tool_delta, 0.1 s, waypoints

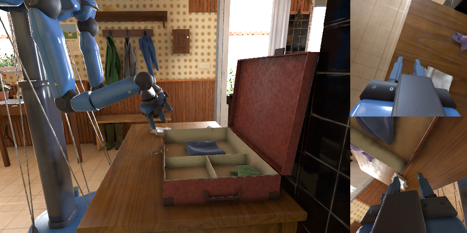R -86 244 865, 17 88 45, -70 42 -57, 50. L -46 270 1289, 52 84 11, 21 0 -98, 32. Base. Camera 388, -1 24 97, 100 2 0

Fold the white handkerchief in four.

R511501496503483518500 L489526506500500499500 B500500500
